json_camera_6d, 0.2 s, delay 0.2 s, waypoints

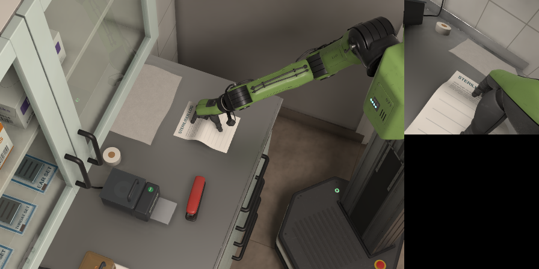R 11 -35 2338, -4 53 84, -95 -29 14, 61, tips 15 -8 124, 15 94 127, 6 44 70, -10 40 61. Camera 2065, 0 -47 -88
{"arm": {"position": [0.011, -0.035, 2.338], "rotation": [-0.325, 0.793, -0.515, -0.945, -0.294, 0.143], "gripper": 0.061, "thumb": [0.015, -0.008, 0.124], "index": [0.015, 0.094, 0.127], "middle": [0.006, 0.044, 0.070], "ring": [-0.010, 0.040, 0.061]}}

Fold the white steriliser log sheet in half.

{"arm": {"position": [0.012, -0.037, 2.345], "rotation": [-0.326, 0.795, -0.512, -0.945, -0.296, 0.141], "gripper": 0.049, "thumb": [0.015, 0.006, 0.126], "index": [0.015, 0.088, 0.128], "middle": [0.006, 0.043, 0.071], "ring": [-0.010, 0.041, 0.063]}}
